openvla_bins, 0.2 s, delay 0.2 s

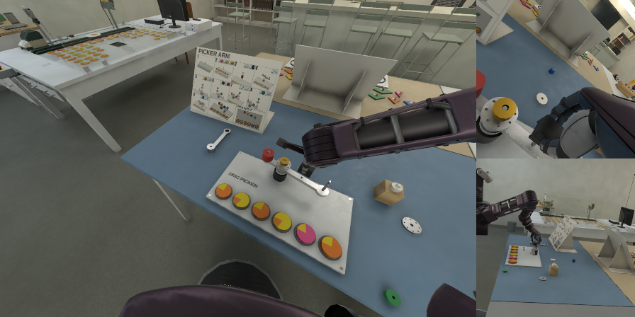R 209 25 479, 1 62 78, 65 -60 47, 22, tips 13 22 104, 20 56 105, 6 56 105, -8 36 47, -18 35 43. Base. Camera 512, 0 -63 -78

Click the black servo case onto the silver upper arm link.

128 129 128 128 128 128 24 128 128 128 128 128 128 128 128 128 128 128 128 128 128 128 128 128 128
